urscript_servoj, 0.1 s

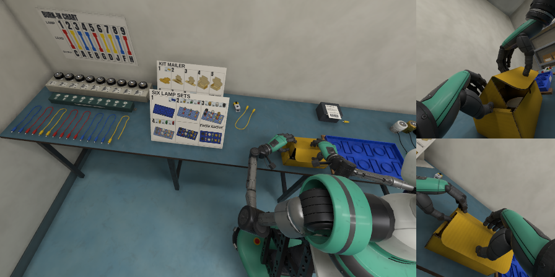R joints 47 27 -80 124 -10 -94 79, 416 13 944, 37 0 -93, 93 2 37, 53, tips 15 13 124, 21 81 125, 4 80 125, -13 81 122, -28 83 109. L joints 1 23 -6 92 120 -53 -81, 462 108 907, 29 -79 -53, -47 37 -80, 36, tips 16 -25 123, 21 -77 126, 4 -74 126, -12 -70 121, -28 -72 110. Torso joints 316. Base. Camera -142 527 1746, 58 2 -82, 10 -99 5
servoj([0.8129, 0.4774, -1.3905, 2.1628, -0.1826, -1.6347, 1.3836]) # right
rq_move(115) # right
set_thumb([0.015, 0.013, 0.124]) # right
set_index([0.021, 0.081, 0.125]) # right
set_middle([0.004, 0.080, 0.125]) # right
set_ring([-0.013, 0.081, 0.122]) # right
set_little([-0.028, 0.083, 0.109]) # right
servoj([0.0185, 0.4099, -0.1116, 1.6008, 2.0874, -0.9238, -1.4161]) # left
rq_move(158) # left
set_thumb([0.016, -0.025, 0.123]) # left
set_index([0.021, -0.077, 0.126]) # left
set_middle([0.004, -0.074, 0.126]) # left
set_ring([-0.012, -0.070, 0.121]) # left
set_little([-0.028, -0.072, 0.110]) # left
set_torso([0.316])
set_base([0.000, 0.000, 0.0000])

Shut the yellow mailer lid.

servoj([0.8066, 0.4846, -1.4160, 2.1553, -0.2433, -1.6165, 1.4045]) # right
rq_move(116) # right
set_thumb([0.015, 0.013, 0.125]) # right
set_index([0.021, 0.080, 0.125]) # right
set_ring([-0.012, 0.081, 0.122]) # right
servoj([0.0223, 0.4045, -0.1142, 1.5906, 2.0864, -0.9252, -1.4226]) # left
rq_move(152) # left
set_thumb([0.015, -0.021, 0.124]) # left
set_index([0.021, -0.075, 0.125]) # left
set_ring([-0.012, -0.070, 0.122]) # left
set_little([-0.027, -0.072, 0.110]) # left
set_base([0.000, 0.000, -0.0001])
